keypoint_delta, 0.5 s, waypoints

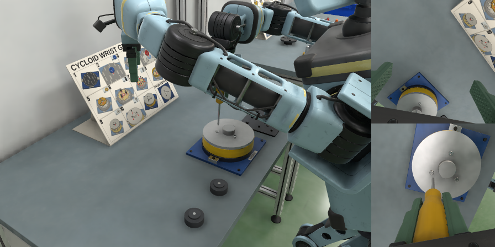R 103 475 900, 0 100 1, 100 0 -10, 27. L -145 387 889, 0 100 0, -7 0 100, 110. Base. Camera 688, 0 54 84, 100 0 0

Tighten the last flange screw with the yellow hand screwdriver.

R511497496526501488472501508 L500499500500501500500501500 B500500500
